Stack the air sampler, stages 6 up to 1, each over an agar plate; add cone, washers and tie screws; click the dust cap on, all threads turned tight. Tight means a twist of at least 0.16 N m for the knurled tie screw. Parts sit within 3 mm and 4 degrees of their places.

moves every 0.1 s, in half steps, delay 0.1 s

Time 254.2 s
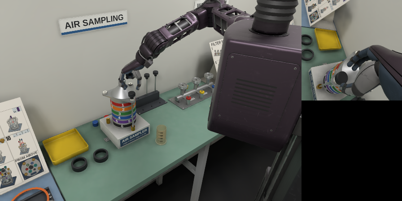C533 R484608442504600500403504525036t512514604i520563605m505564605r492534555l482533550e560545471

Re494480500
R500498497e496482498
Re499490498
hold
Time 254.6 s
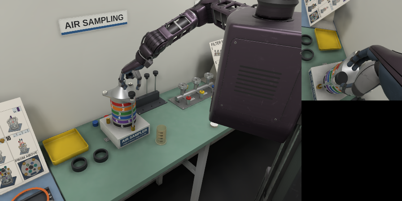C533 R484608442504600499403504525036t512514604i520563605m505564605r492534555l482533550e559541471

hold
hold
hold
hold
R502478499504496499500
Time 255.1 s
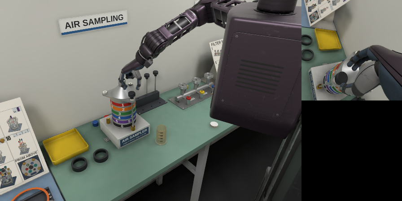C533 R484608442504600499403504525036t512514604i520563605m505564605r492534555l482533550e559541471

R503458503507492499500
R505450515507488499500
R506458529507486499500
R509476550510484499500
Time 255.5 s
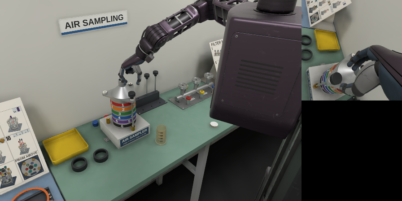C533 R484602444504600503402504520036t512514604i520563605m505564605r492534555l482533550e561538472

R513494570513482500500e541490502
R519516592516476500500e549496502
R523532610518472500500e551502501
R526540623520468501500e544508499
